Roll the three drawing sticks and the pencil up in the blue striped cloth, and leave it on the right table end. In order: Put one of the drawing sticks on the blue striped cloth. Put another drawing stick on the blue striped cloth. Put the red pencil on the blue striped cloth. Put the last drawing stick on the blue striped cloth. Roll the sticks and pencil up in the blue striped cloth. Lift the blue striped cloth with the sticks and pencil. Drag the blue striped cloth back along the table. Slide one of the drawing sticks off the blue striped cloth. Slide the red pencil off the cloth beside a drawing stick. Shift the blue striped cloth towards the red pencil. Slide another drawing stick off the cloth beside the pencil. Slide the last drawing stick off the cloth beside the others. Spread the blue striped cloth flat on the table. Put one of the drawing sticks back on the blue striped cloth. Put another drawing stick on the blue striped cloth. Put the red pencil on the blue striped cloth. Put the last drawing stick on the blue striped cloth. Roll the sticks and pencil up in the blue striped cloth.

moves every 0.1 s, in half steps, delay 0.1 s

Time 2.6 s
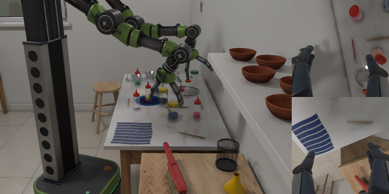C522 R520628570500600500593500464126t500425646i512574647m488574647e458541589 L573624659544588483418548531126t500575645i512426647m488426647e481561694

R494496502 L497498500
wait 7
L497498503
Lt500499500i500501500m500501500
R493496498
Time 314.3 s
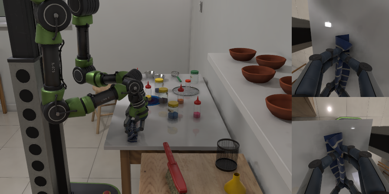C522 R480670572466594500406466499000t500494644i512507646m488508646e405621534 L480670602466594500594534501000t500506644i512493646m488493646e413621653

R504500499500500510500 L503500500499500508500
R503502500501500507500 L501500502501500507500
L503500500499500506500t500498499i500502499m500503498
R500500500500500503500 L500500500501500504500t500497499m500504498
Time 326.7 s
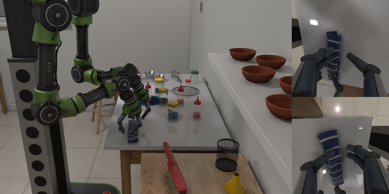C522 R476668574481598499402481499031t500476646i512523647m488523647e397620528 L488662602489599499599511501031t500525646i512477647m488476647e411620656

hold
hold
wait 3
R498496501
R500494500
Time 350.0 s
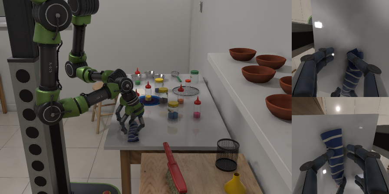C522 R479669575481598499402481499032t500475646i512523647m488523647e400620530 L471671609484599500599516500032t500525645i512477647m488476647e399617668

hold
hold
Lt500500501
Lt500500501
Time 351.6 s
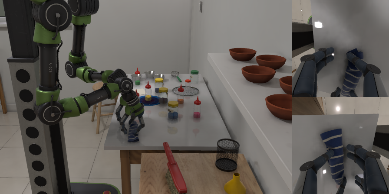C522 R479669575481598499402481499032t500475646i512523647m488523647e400620530 L471671609484599500599515500031t500525646i512477647m488476647e399617668

hold
hold
hold
hold
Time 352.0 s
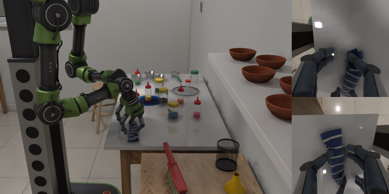C522 R479669575481598499402481499032t500475646i512523647m488523647e400620530 L471671609485599500599515500031t500524646i512477647m488476647e399617668

Lt500501500
hold
hold
hold
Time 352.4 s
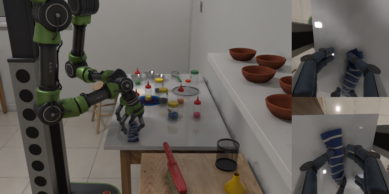C522 R479669575481598499402481499032t500475646i512523647m488523647e400620530 L471671609484599500599516500031t500525646i512477647m488476647e399617668

hold
hold
hold
hold
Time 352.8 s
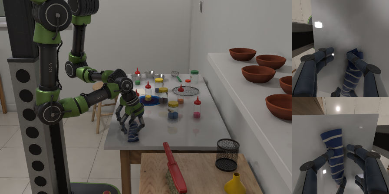C522 R479669575481598499402481499032t500475646i512523647m488523647e400620530 L471671609484599500599516500031t500525646i512477647m488476647e399617668

hold
hold
hold
hold
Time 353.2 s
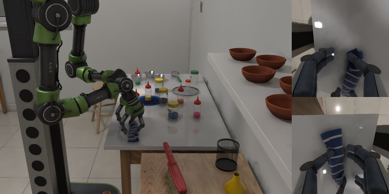C522 R479669575481598499402481499032t500475646i512523647m488523647e400620530 L471671609484599500599516500031t500525646i512477647m488476647e399617668

hold
Lt500499500
Lt500499500
hold
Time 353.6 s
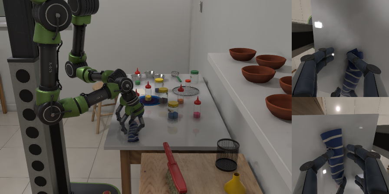C522 R479669575481598499402481499032t500475646i512523647m488523647e400620530 L471671609484599500599516500031t500525646i512477647m488476647e399617668

hold
Lt500501500
hold
hold
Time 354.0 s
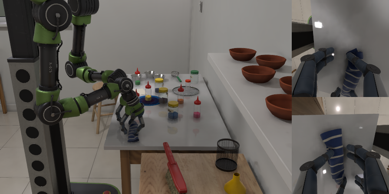C522 R479669575481598499402481499032t500475646i512523647m488523647e400620530 L471672609484599500599516500030t500524645i512477647m488476647e399617668

hold
hold
hold
hold
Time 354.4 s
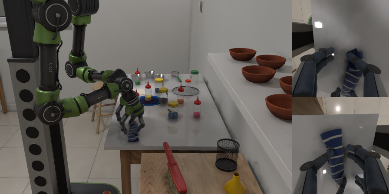C522 R479669575481598499402481499032t500475646i512523647m488523647e400620530 L471672609484599500599516500031t500525645i512477647m488476647e399617668

hold
hold
hold
hold
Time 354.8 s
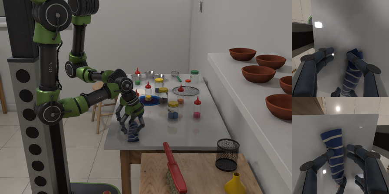C522 R479669575481598499402481499032t500475646i512523647m488523647e400620530 L471672609484599500599516500031t500525645i512477647m488476647e399617668

R498496501
R500494500
R499492498
R497490497
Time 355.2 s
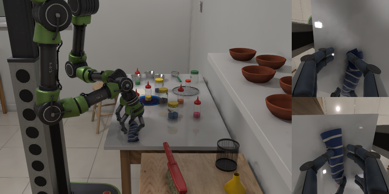C522 R479669575481598499402481499032t500475646i512523647m488523647e400620530 L471671609484599500599516500031t500525645i512477647m488476647e399617668

R498492494
R498494491
R498496488
R498498488
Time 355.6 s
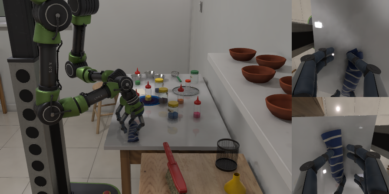C522 R479668574481598499402481499032t500475646i512523647m488523647e399620530 L471672609484599500599516500031t500525645i512477647m488476647e399617668

R498498488
R498500488
R497500487
R497500487
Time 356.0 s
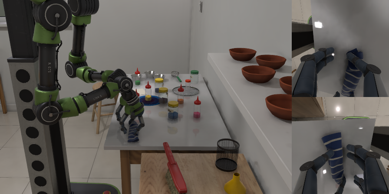C522 R479667572481598499402481499032t500475646i512523647m488523647e398620529 L471672609484599500599516500031t500525645i512477647m488476647e399617668

R498502488
R498506491
R499510496
R500512497 Lt500501501
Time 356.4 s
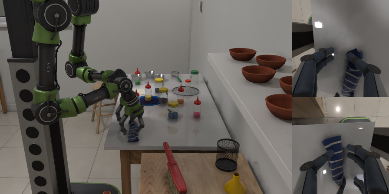C522 R478668570481598499402481499032t500475646i512523647m488523647e397620529 L471671609484599500599516500031t500525645i512477647m488476647e399617668

R500512497
R500512497
R498510501
R499508506 Lt500501500
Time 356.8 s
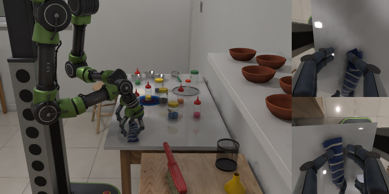C522 R478670570481598499402481499032t500475646i512523647m488523647e396620529 L471671609485599500599515500031t500525646i512477647m488476647e399617668

R498504507
R498502507
R498500504
hold
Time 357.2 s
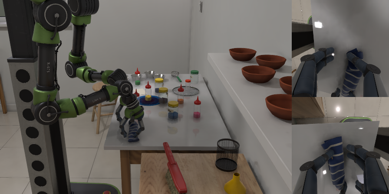C522 R478671571481598499402481499032t500475646i512523647m488523647e397620529 L471671609485599500599515500031t500525646i512477647m488476647e399617668

Lt500501500
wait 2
R500498503t500501500
R499498506
R499498508
hold
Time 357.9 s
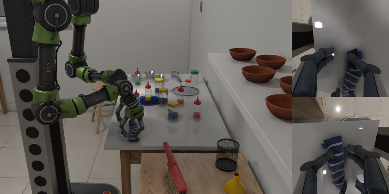C522 R478671571481598499402481499031t500476645i512523647m488523647e397620529 L471671609484599500599516500031t500525646i512477647m488476647e399617668

R499498508t500499500
hold
R499500508
hold
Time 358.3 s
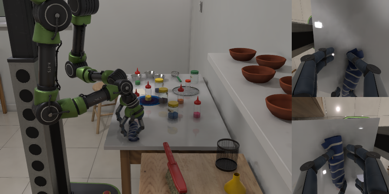C522 R478671573481598499402481499031t500475645i512523647m488523647e398620529 L471671609484599500599516500031t500525646i512477647m488476647e399617668

R499500508
R498500507
hold
hold
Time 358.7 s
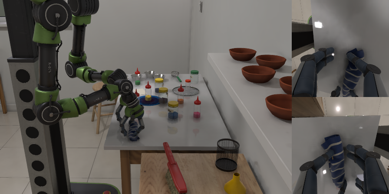C522 R478671574481598499402481499032t500475645i512523647m488523647e399620529 L471671609484599500599516500031t500525646i512477647m488476647e399617668

hold
hold
hold
Rt500501500
